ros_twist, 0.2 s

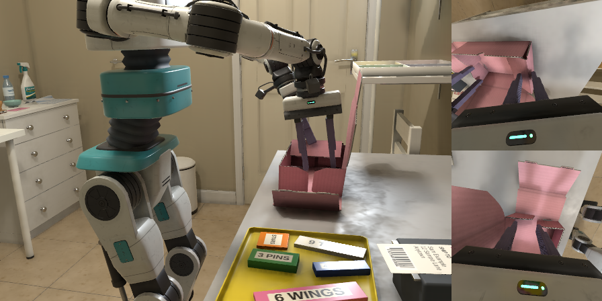R 508 -107 77, 14 0 -99, -99 3 -14, 52. L 484 107 82, 43 -31 -85, 5 94 -32, 26. Base. Camera 508 -1043 361, -23 94 -26, 97 23 -4

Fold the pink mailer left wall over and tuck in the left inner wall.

right_twist: {linear: {x: 0.000, y: 0.000, z: 0.000}, angular: {x: 0.00, y: 0.00, z: 0.00}}
right_gripper: {position: 0.052}
left_twist: {linear: {x: -0.001, y: 0.002, z: 0.004}, angular: {x: -0.10, y: 0.01, z: -0.01}}
left_gripper: {position: 0.026}
cmd_vel: {linear: {x: 0.000, y: 0.000}, angular: {z: 0.00}}
